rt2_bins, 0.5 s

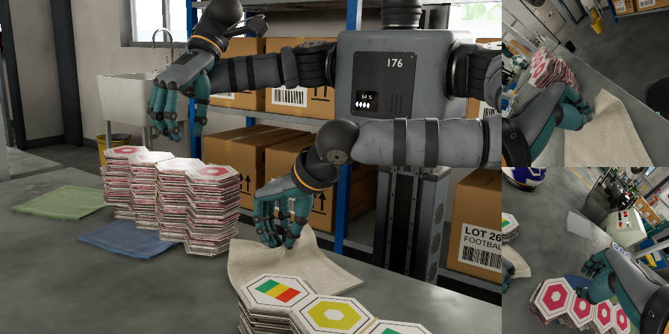R 434 -198 217, 0 0 -100, 100 -9 0, 30, tips 15 25 124, 21 69 126, 4 69 125, -12 70 122, -27 72 109. L 373 -31 49, -2 -8 -100, 24 97 -8, 0, tips 14 -38 124, 20 -52 126, 2 -50 125, -13 -47 122, -28 -49 109. Camera 960 382 369, -74 -62 -27, -64 77 0

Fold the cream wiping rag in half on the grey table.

0 128 128 128 128 128 128 176 128 128 128 128 128 128 128 128 128 128 128 128 128 128 128 143 165 135 115 131 128 255 128 128 128 128 128 128 128 128 128 128 128 128 128 128 128
